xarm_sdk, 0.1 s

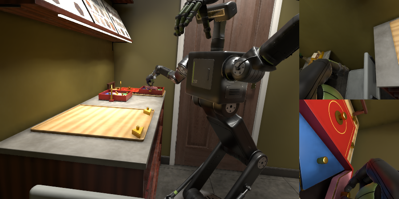R -19 -935 930, -34 -42 -84, 74 -67 3, 1, tips 16 35 124, 16 57 125, 7 45 62, -10 43 56, -22 41 51. L 341 253 1276, 0 0 -100, -100 0 0, 96, tips 15 12 123, 21 -106 124, 4 -106 125, -13 -107 122, -28 -104 102. Base. Camera 705 789 1196, -38 -90 -22, -93 38 4
right.set_servo_cartesian([-18.6, -935.3, 930.3, 178.1, 32.9, 47.1])
right.set_gripper_position(8)
right.move_thumb(15.7, 35.1, 123.9)
right.move_index(16.0, 57.0, 124.9)
right.move_middle(6.5, 45.1, 62.4)
right.move_ring(-10.3, 42.8, 55.6)
right.move_little(-21.7, 41.3, 51.0)
left.set_servo_cartesian([340.6, 253.0, 1276.2, -180.0, 0.0, -89.9])
left.set_gripper_position(850)
left.move_thumb(15.0, 12.0, 123.1)
left.move_index(21.1, -105.7, 124.2)
left.move_middle(4.0, -106.2, 125.3)
left.move_ring(-12.6, -106.9, 121.5)
left.move_little(-28.2, -104.4, 102.2)
base.move(0.0, 0.0, 0.0)

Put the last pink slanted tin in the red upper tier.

right.set_servo_cartesian([-19.0, -936.5, 926.2, 178.3, 32.9, 47.3])
right.set_gripper_position(5)
right.move_thumb(17.1, 46.6, 119.7)
right.move_index(17.7, 45.9, 120.8)
right.move_ring(-10.5, 42.7, 55.6)
right.move_little(-21.0, 40.8, 51.2)
left.set_servo_cartesian([340.3, 252.9, 1276.3, -180.0, 0.0, -89.9])
